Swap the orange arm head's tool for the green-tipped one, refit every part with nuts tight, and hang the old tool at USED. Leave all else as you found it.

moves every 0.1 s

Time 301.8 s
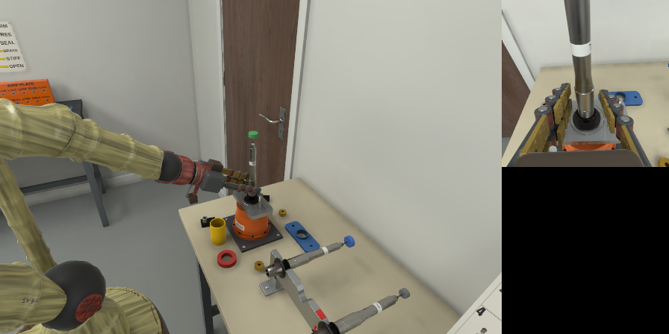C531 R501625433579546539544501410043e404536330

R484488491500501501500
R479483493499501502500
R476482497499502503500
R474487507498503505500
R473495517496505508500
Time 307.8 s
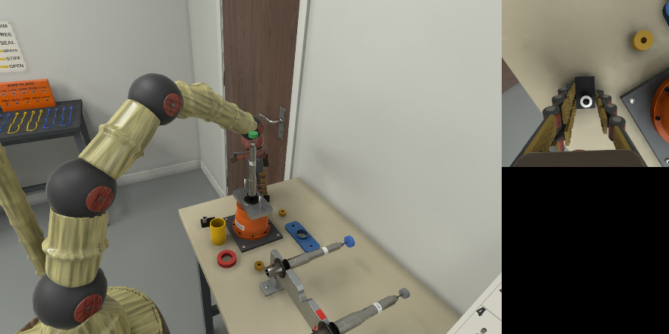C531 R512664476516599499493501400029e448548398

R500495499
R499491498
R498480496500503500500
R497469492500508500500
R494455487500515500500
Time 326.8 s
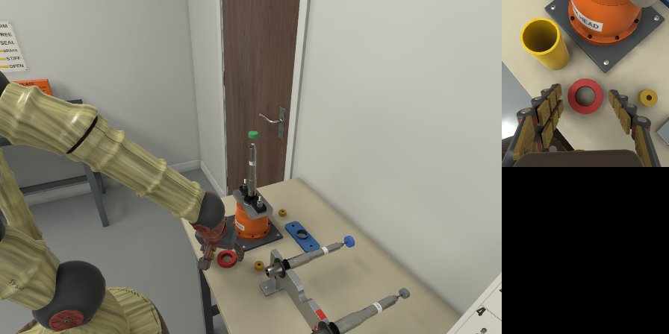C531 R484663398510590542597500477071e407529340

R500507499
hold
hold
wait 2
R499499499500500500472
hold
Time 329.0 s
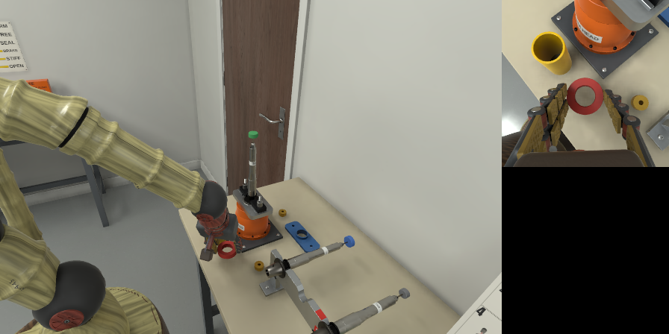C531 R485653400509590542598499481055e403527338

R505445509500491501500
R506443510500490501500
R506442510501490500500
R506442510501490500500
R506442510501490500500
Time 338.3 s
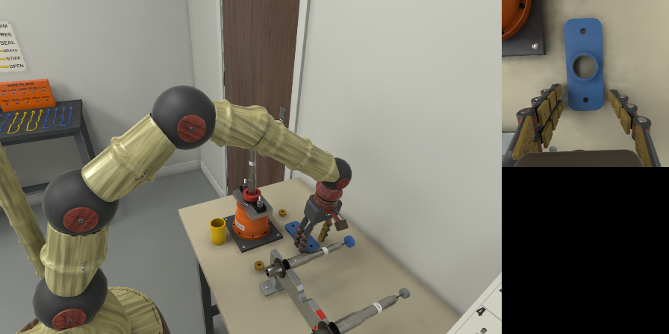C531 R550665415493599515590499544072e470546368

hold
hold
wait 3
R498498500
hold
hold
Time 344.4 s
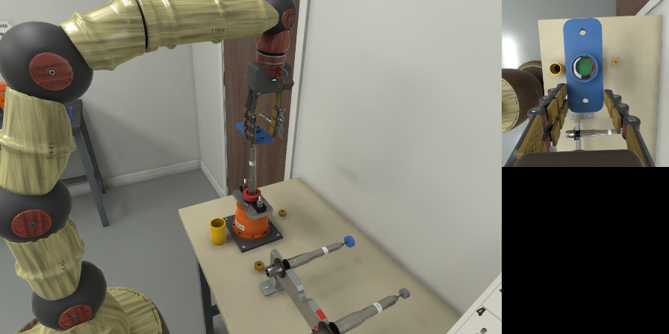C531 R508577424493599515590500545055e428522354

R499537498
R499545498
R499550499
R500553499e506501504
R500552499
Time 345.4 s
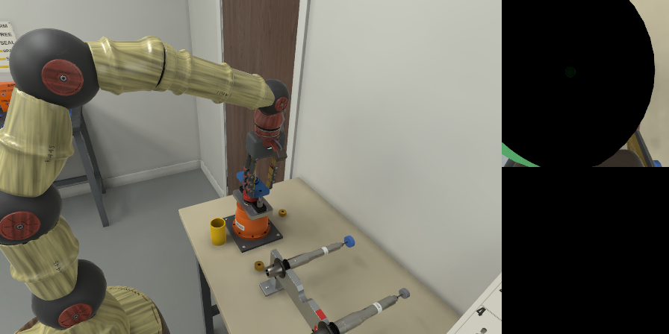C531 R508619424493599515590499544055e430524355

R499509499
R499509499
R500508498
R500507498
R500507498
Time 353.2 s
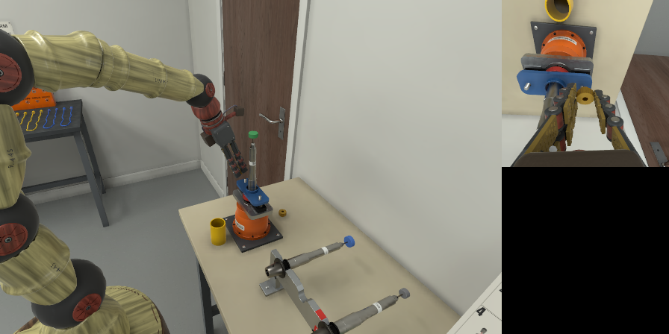C531 R492615445532592523444499583026e412521344

R518504506502494498500
R509503499
R503501496
R501499497500500500500
hold
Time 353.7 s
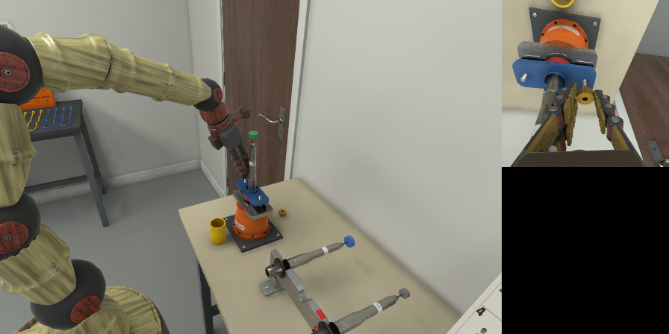C531 R495617445533591525441499581026e414521347

R500499499
hold
hold
R500499498
R500501499
R500503499
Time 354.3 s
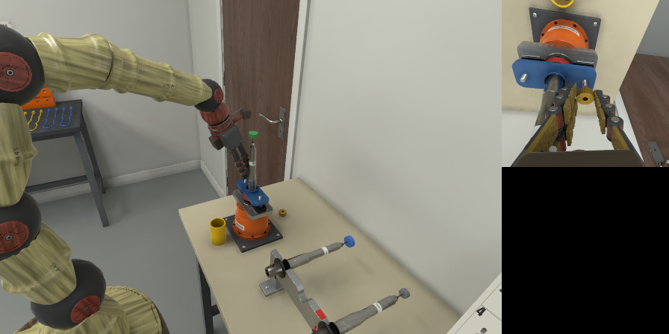C531 R495617445532591525441499581026e415522347

R500505499
R500506499
R500507499
R500506499
R499505498
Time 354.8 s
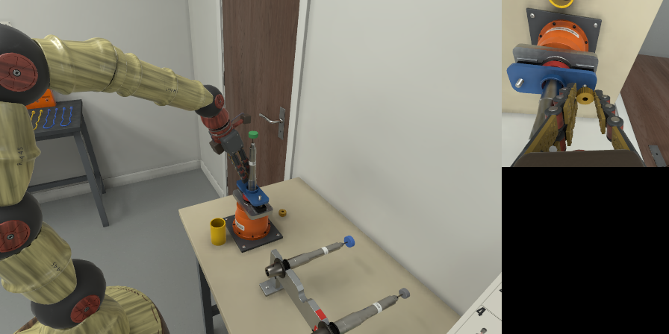C531 R496621445532591525441499580026e416522349

R499502498
hold
R500500499
hold
hold
R499499499500510500500
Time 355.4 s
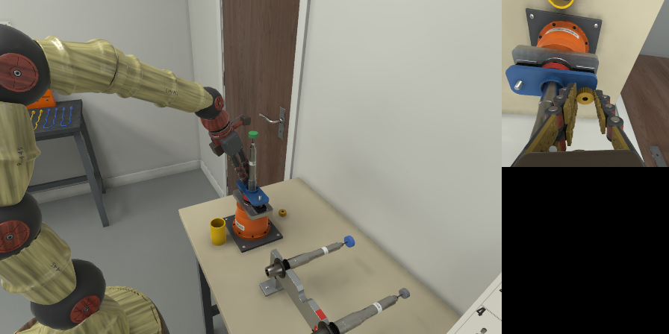C531 R496622445533591525441499581026e416522349

R499499500500521500500
R499499500500531500500
R499499501500538500500
R499499501500543500500
R499499502501547501500
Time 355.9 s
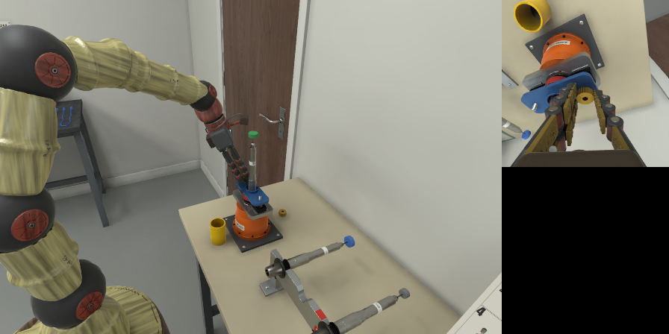C531 R495622446541591499501500600026e419523358

R500499502501548500500
R501499502501549500500
R501499501501549500500
R502499501501549500500
R502499501501549499500
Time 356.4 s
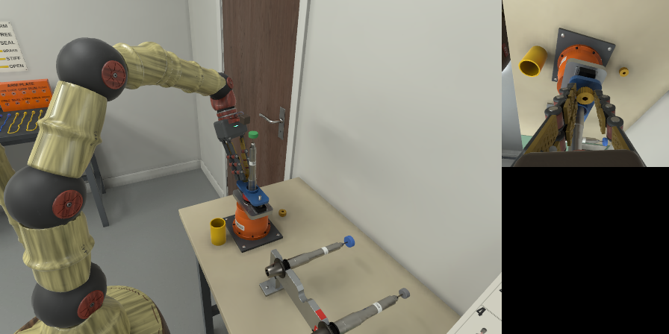C531 R496622448524592468577502564026e430530379

R502499500501549499500
R502499500501549499500
R503499499501549499500
R503499499501549498500
R503499498501549498500
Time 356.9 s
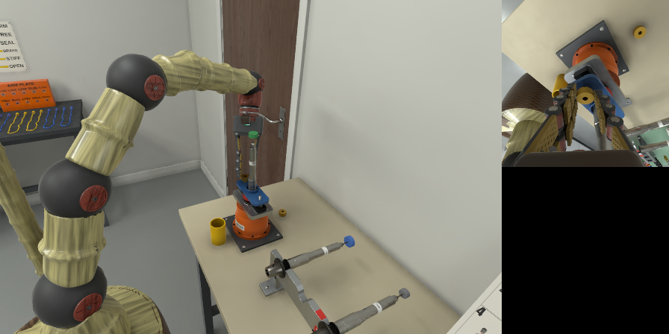C531 R498622448491591460598501482026e443538391

R502499498500549499500
R502499498500549499500
R502499497500549499500
R502499497500549499500
R501499497500543499500
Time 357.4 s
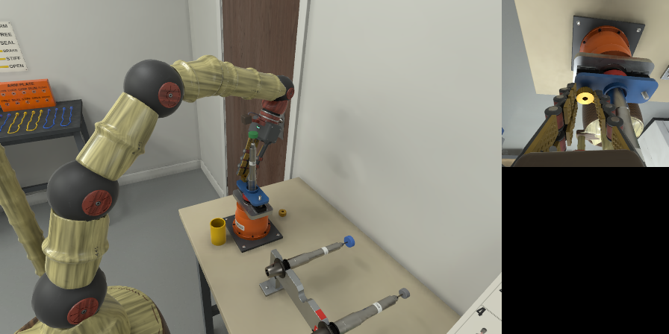C531 R499622447465591478557502418025e452539387

R501499497500532499500
R500499498500519499500
hold
hold
R500499500499500500514
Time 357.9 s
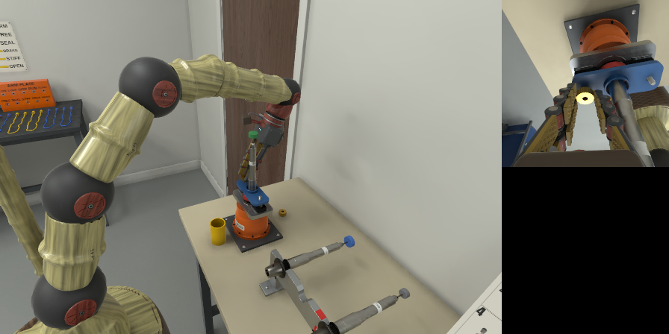C531 R499622447461591490528501404025e452537383

R499499500500499500507
hold
R499499500500496500500
R499499499500489500500
R499498500500479500500
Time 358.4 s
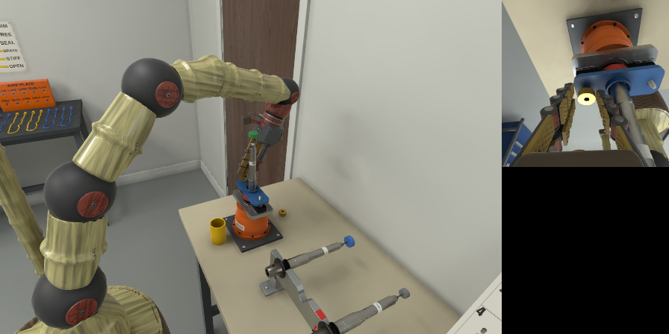C531 R499623448462591485538501408033e453538384

R498498501500467500500
R497498501500457500500
R497499501500452500500
R496498500500451499500
R496498500500451499500
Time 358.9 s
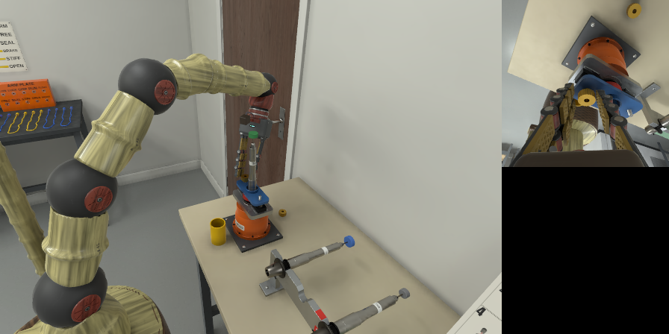C531 R498623449484591463592501461033e448540391

R496497499500451500500
R497498499500452500500
R497498498500452500500
R496498497501452500500
R496498497501451500500
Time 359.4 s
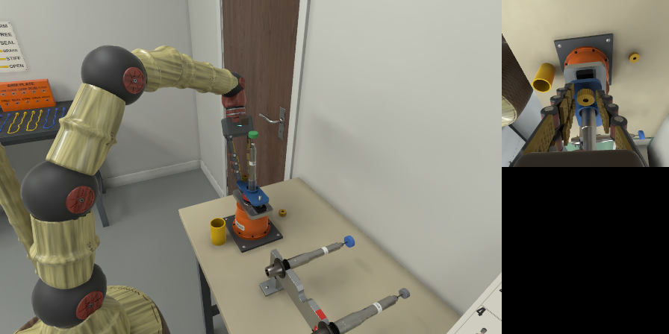C531 R496623448518592464589501545033e435533386

R497498497500451500500
R497498497500451500500
R498498496500452500500
R498497495501452500500
R498498495501452500500
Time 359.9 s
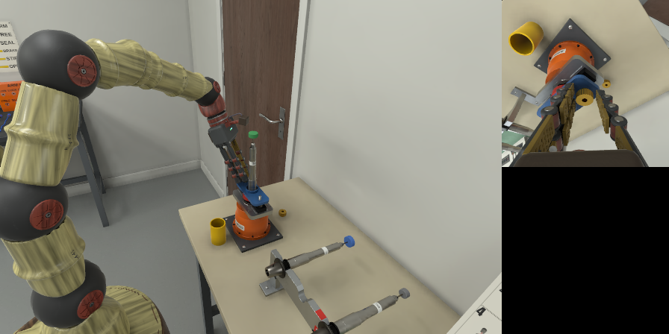C531 R495623447539591491523500597033e423526367

R499498495501452500500
R500498495500453501500
R501498495500455501500
R502498496500462500500
R502497496501471500500
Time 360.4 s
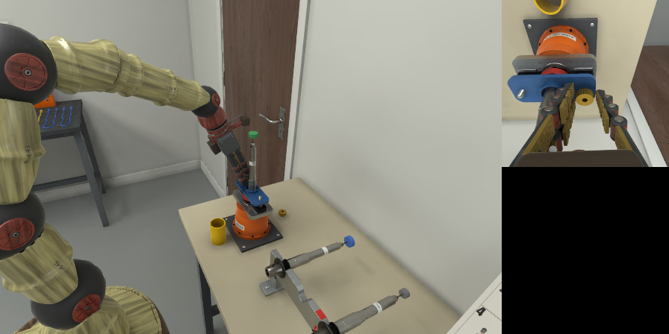C531 R495623445535591520450500586033e417522351

R501497497501482500500
hold
hold
R499499499
hold
hold
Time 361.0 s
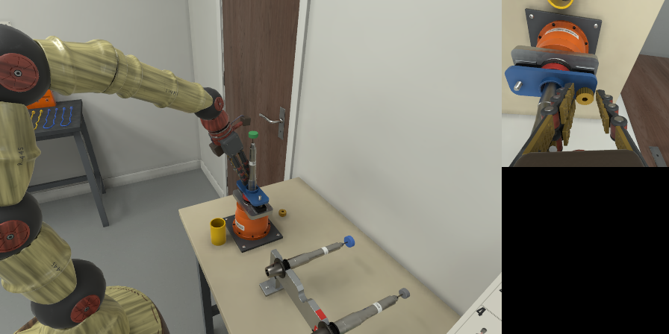C531 R496623445533591525441499581033e416522349

R499498498500500500483
R499498498499501500500
R499498498499502500500
R500499499500504500500
R500499499501511500500
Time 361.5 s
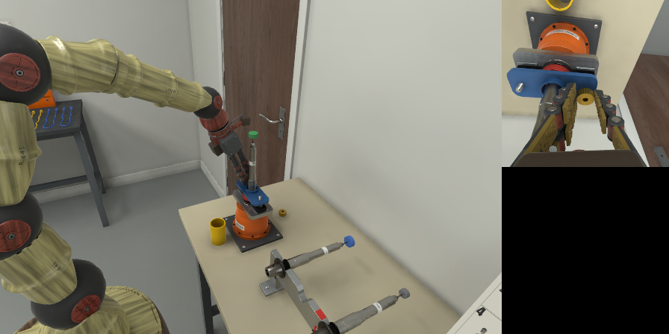C531 R495622445534591523445500583027e416522349

R499499500500520500500
R499499501500531500500
R499499501500539500500
R499499502501544500500
R500499502501547500500
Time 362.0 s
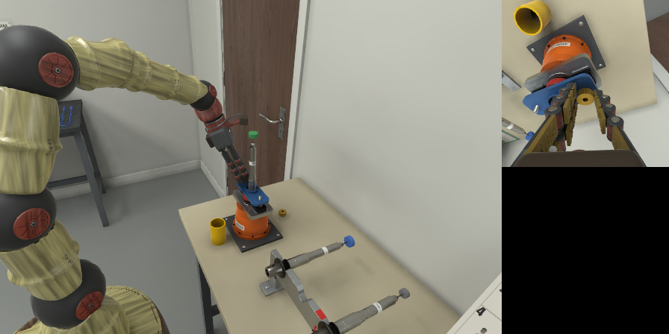C531 R495623446540591501496501600026e420524359

R501499501501549500500
R501499501502549500500
R502499500502549499500
R502499500501548499500
R503499499501549499500
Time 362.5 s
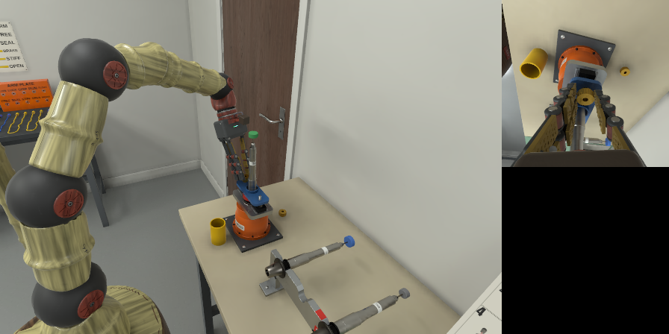C531 R496623448524592467579502561026e430530379

R503499499501549499500
R503499498501549499500
R503499497500548499500
R502499497500548499500
R502499496500549499500
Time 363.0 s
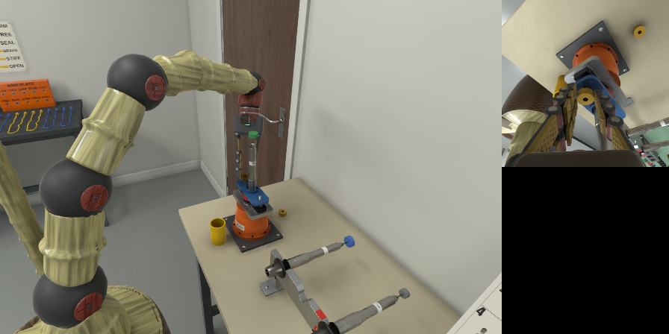C531 R498623449491591461598501480026e443538391

R502499496500549499500
R502499495500549499500
R501499495500549500500
R501499495500548500500
R500499495499541500500
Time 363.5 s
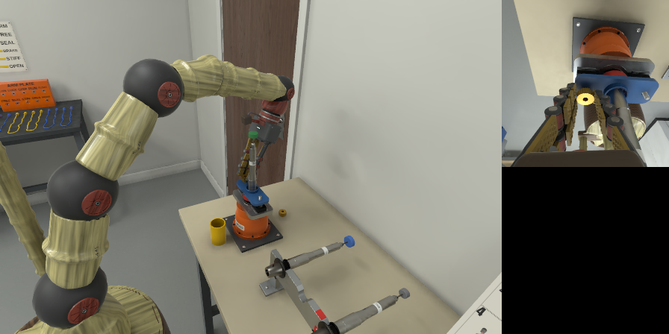C531 R499622447464591482549502413026e452539386

R499499496499531500500
R498499497499518500500
hold
R498499498
hold
R498499498500500500514
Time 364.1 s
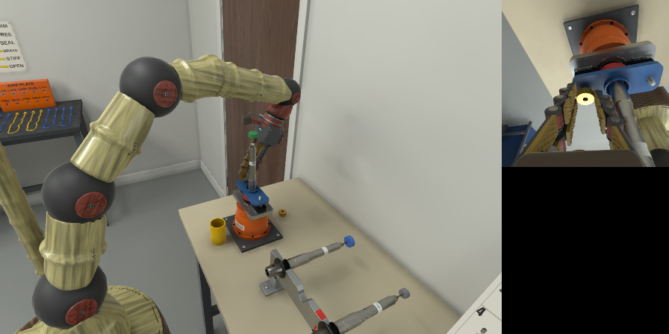C531 R499622447461591489528501404026e452537383

R498499498500500500507
R498499498500499501500
R498499498500498501500
R500499499500497500500
R500498500500491500500
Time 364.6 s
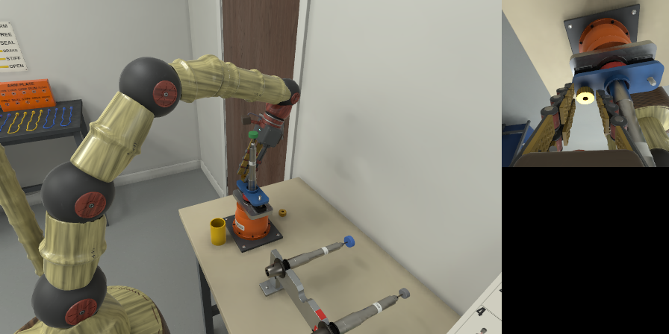C531 R499623447461591488530501405033e452538383

R499499501500482500500
R498499501500469500500
R497499501500459500500
R497498502500453500500
R496498501500451500500
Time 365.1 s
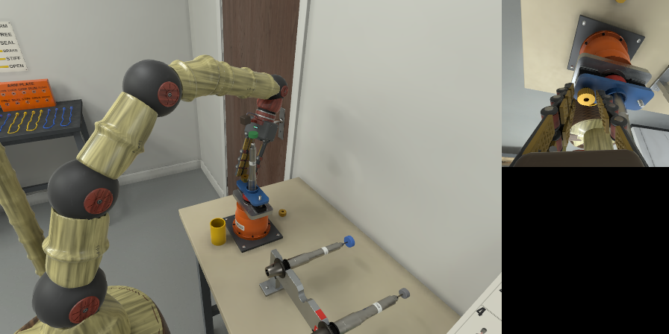C531 R498623448473591469577501436033e450540390

R496498500500451500500
R496498498500451500500
R497498498500452500500
R496498498500452500500
R496497498501452500500
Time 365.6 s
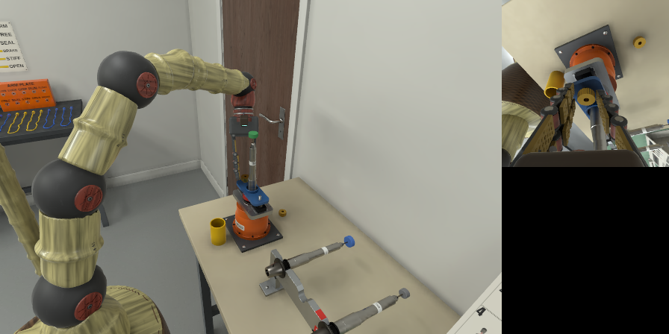C531 R496623448506591460599501517033e439535388

R496497498501451500500
R497498497501451500500
R497498496500451500500
R498498495500452500500
R498498496500452500500
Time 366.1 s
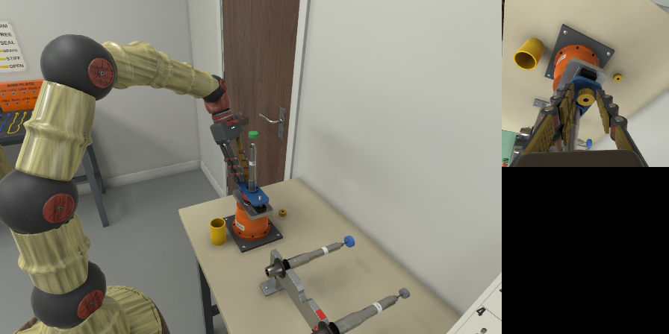C531 R495623447535591479550500586033e426527372

R499498496501452500500
R499498495501452501500
R500497495500453501500
R501498495500454500500
R501498496501460500500
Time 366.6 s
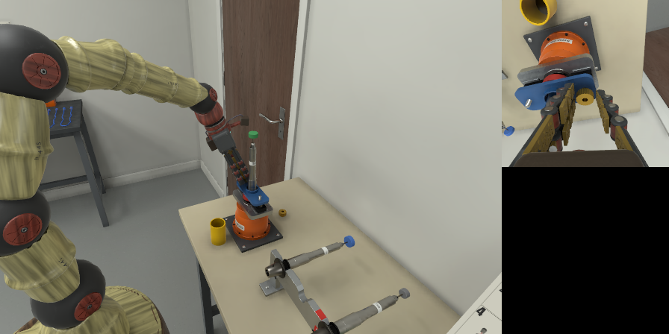C531 R495623446538592512469500595033e418523353

R501498495501469500500
R501497497500480500500
R500498498500491500500
hold
hold
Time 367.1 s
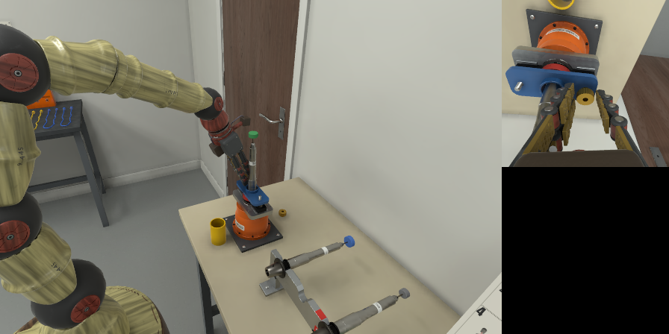C531 R495623445533591524441500581033e416522349

R500498498500500500483
hold
R500498499500501500500
R499499499500502500500
R499499499500504500500
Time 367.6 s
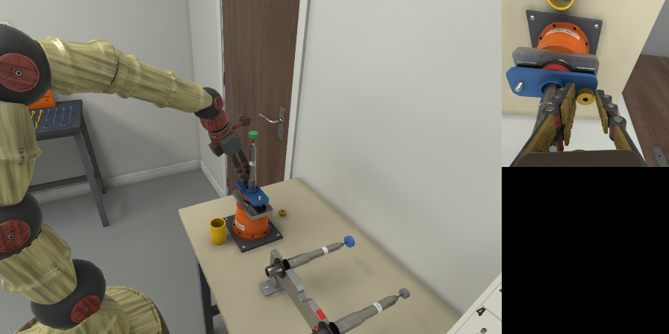C531 R495623445533591524442500582028e416522349

R499499499500511500500
R499498500500520500500
R499498500500531500500
R499498501500539500500
R499498501501545500500
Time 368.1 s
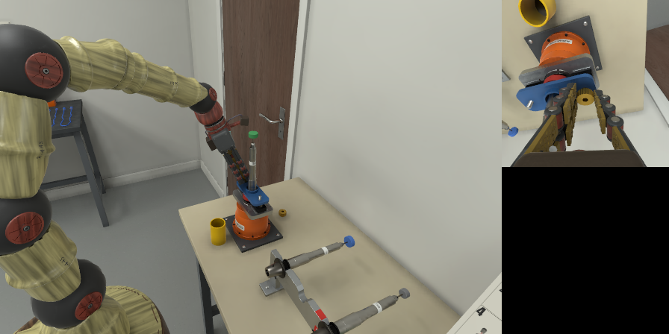C531 R495623446540591504488501599026e418523355

R500498501501547500500
R501498501501548500500
R501498501501549500500
R502498500501549499500
R502498500501549499500
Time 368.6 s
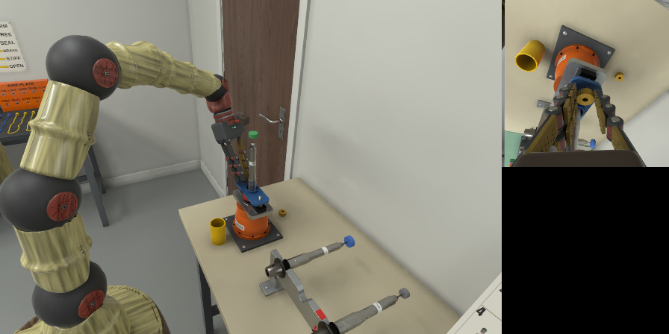C531 R495623448529592472567501574026e428528375

R502498499501549499500
R502498499501549499500
R502498498501548499500
R502498498500548499500
R502498497500548499500
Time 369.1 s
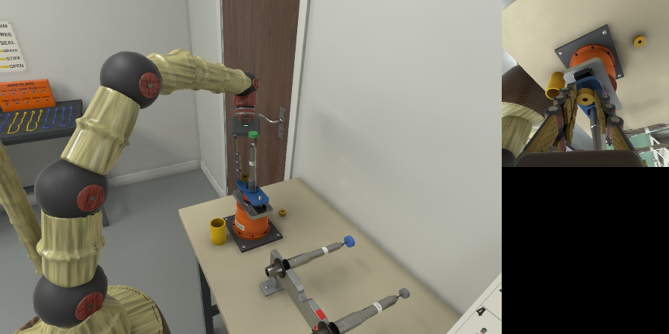C531 R497623449497591459600501497026e441536389

R502498496500549499500
R502498496500549499500
R502498495500549499500
R501498495500548500500
R501498495500548500500
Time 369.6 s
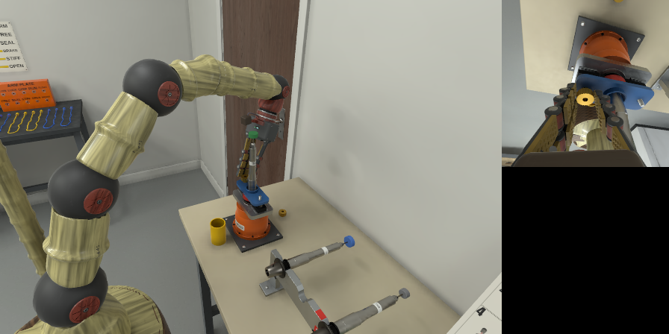C531 R499623448468591476562501422026e451539388

R500498495499541500500
R499498496499531500500
R499498497499518500500
hold
hold
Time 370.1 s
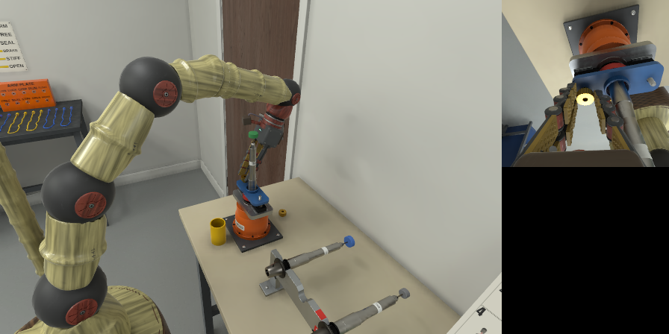C531 R499623447461591489528501404026e452537382

R498498498500499501515
R498498498500499501507
hold
R498498498500496500500
R498498499501488500500
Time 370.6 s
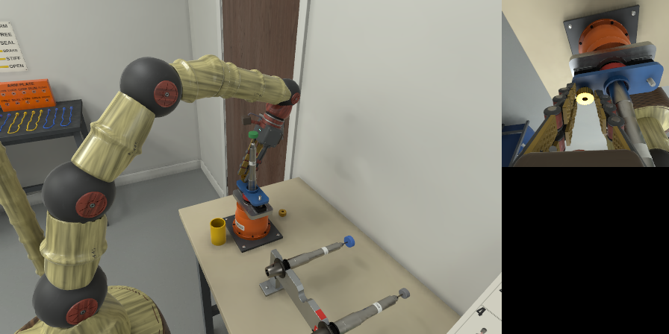C531 R499623447461591487532500405029e452538383

R498498501501479500500
R499499503500467500500
R498500503500457500500
R497499502500452500500
R496498500500451500500
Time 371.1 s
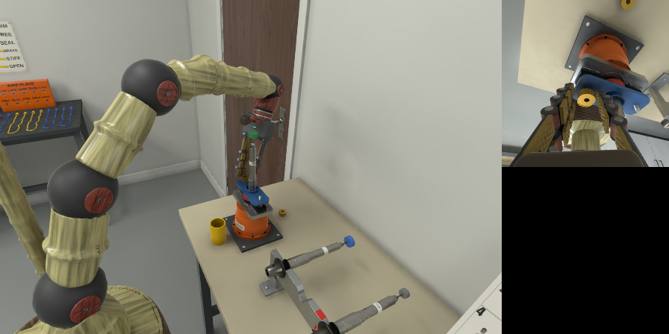C531 R498623449478592467584501446033e450540390

R496497499500451500500
R496498499500452500500
R497498499500452500500
R497498498500451500500
R496498498500451500500
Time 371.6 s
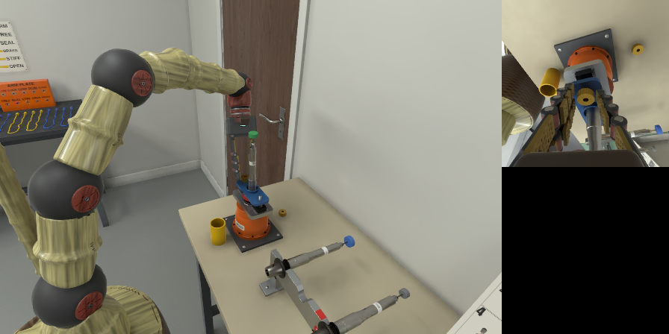C531 R496623448511591461596501530033e438535388

R496498497501452500500
R497498497501452500500
R497497496501452500500
R497498495500451500500
R498498495500451500500
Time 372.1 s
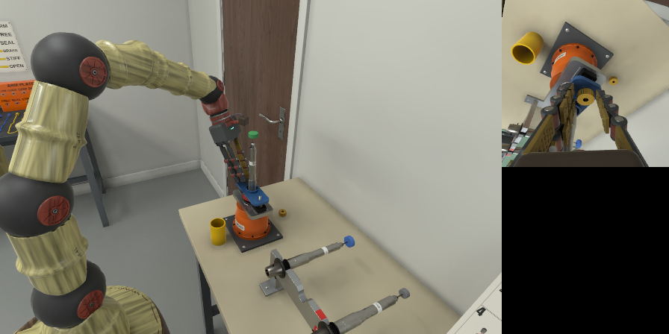C531 R495623447537592484539501592033e425527371

R499498495501452500500
R500498496501452501500
R500498495501453501500
R501498495500455500500
R501498495500462500500
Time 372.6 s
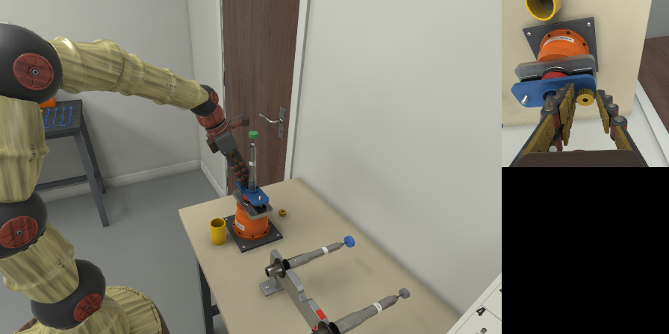C531 R495623445537591517459500591033e417523353

R501498496500471500500
R501498498501483500500
R500497498501493500500
R500498498
hold
R500499499500500500483
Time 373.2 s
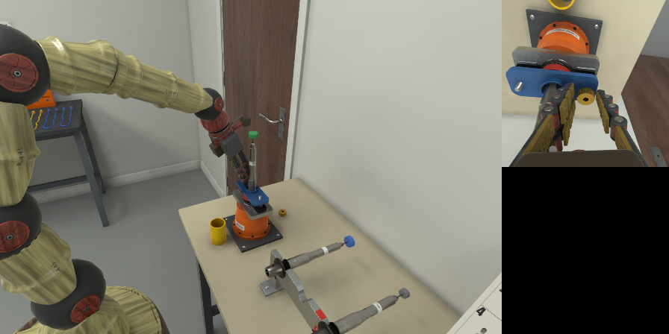C531 R496623445533591525441499581033e416522349

hold
R499499499500501500500
hold
R499498498500503500500
R499498499500510500500
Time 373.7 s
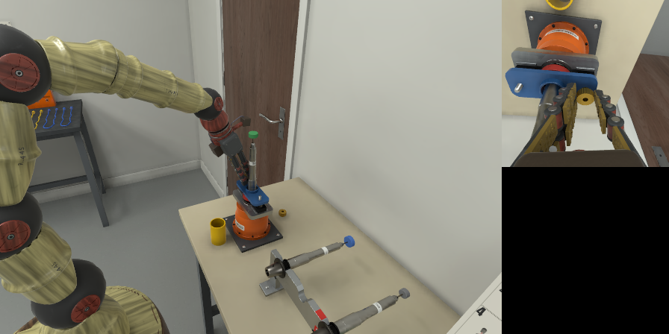C531 R496623445533591524442499582027e416522349

R499498499500518500500
R498499500500529500500
R498499501500538500500
R499499501500544501500
R499499502500547501500
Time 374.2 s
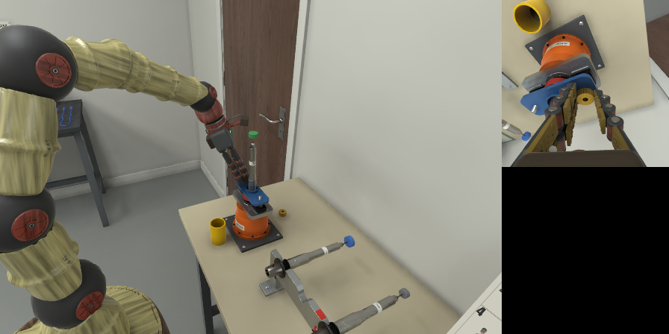C531 R495623446540592499502500600026e419523358

R500499501500548500500
R500499501501548500500
R501499501501548500500
R501499500501549500500
R502499500500549499500
